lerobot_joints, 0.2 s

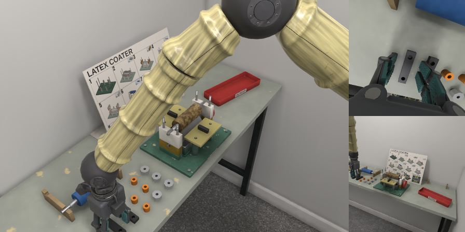R joints 128 -11 16 93 -12 -35 44, 767 17 17, 0 -1 -100, -27 -96 1, 57. Torso joints 606. Base. Camera 432 397 792, 29 -72 -63, -93 -37 0
{"j1.pos": 128.1, "j2.pos": -10.6, "j3.pos": 16.3, "j4.pos": 93.1, "j5.pos": -11.9, "j6.pos": -35.2, "j7.pos": 43.6, "grip.pos": 51, "t1.pos": 605.6, "forward.pos": 0.0, "left.pos": 0.0, "turn_left.pos": 0.0}

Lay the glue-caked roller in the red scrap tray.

{"j1.pos": 128.5, "j2.pos": -10.5, "j3.pos": 16.3, "j4.pos": 93.1, "j5.pos": -11.7, "j6.pos": -35.5, "j7.pos": 43.9, "grip.pos": 50, "t1.pos": 605.7, "forward.pos": 0.0, "left.pos": 0.0, "turn_left.pos": 0.0}
